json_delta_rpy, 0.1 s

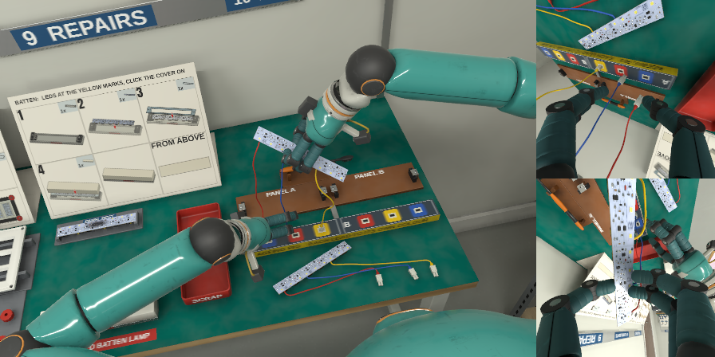R 511 96 266, 22 50 -83, -93 36 -3, 16, tips 0 -20 130, 12 15 130, -12 10 132. L 459 164 112, 51 -39 -77, 13 91 -38, 59, tips 0 32 145, 12 -31 146, -12 -57 147. Base. Camera -82 176 910, 65 -3 -76, -17 -98 -10

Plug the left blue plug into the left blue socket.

{"right": {"grip": 0.00}, "left": {"position": {"x": 4.3, "y": -6.1, "z": -4.2}, "rotation": {"roll": 1.3, "pitch": 0.5, "yaw": 3.0}}}
